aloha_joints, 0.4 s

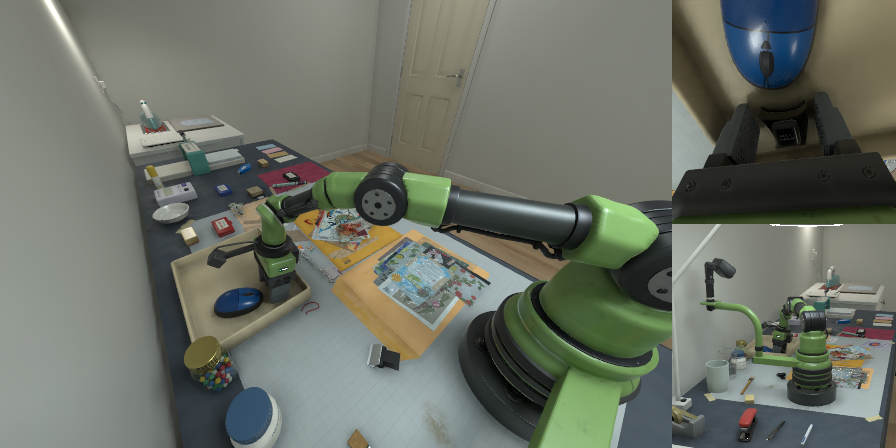R joints -28 84 37 -7 64 100, 397 240 24, 2 18 -98, 100 -9 0, 56. Camera 68 326 421, 63 -50 -60, -62 -79 0
[-0.488, 1.460, 0.642, -0.117, 1.111, 1.744, 0.60]

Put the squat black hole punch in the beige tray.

[-0.486, 1.344, 0.755, -0.118, 1.114, 1.741, 0.60]
